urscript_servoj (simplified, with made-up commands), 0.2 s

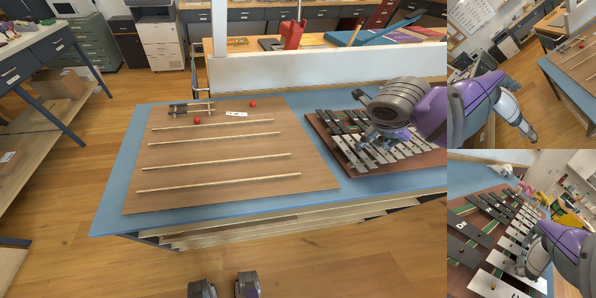R joints 119 86 -103 112 52 -96 119, 404 -506 33, 0 0 -100, 0 -100 0, 10, tips 17 29 107, 18 64 108, 6 44 63, -10 42 56. L joints 126 107 -63 119 97 -85 14, 353 444 262, 0 0 -100, -100 0 0, 96, tips 15 12 123, 21 -106 124, 4 -106 125, -13 -107 122. Torso joints 396. Base. Head -8 52. Camera 172 -11 408, 61 -9 -79, -14 -99 0
right: servoj([2.0760, 1.4944, -1.7984, 1.9515, 0.9115, -1.6690, 2.0702])
right: rq_move(229)
right: set_thumb([0.017, 0.029, 0.107])
right: set_index([0.018, 0.064, 0.108])
right: set_middle([0.006, 0.044, 0.063])
right: set_ring([-0.010, 0.042, 0.056])
left: servoj([2.2049, 1.8600, -1.0922, 2.0707, 1.6853, -1.4855, 0.2410])
left: rq_move(0)
left: set_thumb([0.015, 0.012, 0.123])
left: set_index([0.021, -0.106, 0.124])
left: set_middle([0.004, -0.106, 0.125])
left: set_ring([-0.013, -0.107, 0.122])
set_torso([0.396])
set_base([0.000, 0.000, 0.0000])
set_head([-0.1413, 0.9072])

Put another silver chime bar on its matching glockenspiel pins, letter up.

right: servoj([2.0803, 1.4966, -1.7931, 1.9538, 0.9145, -1.6759, 2.0650])
right: rq_move(222)
right: set_thumb([0.017, 0.027, 0.107])
right: set_index([0.018, 0.066, 0.108])
right: set_middle([0.006, 0.045, 0.063])
right: set_ring([-0.010, 0.041, 0.057])
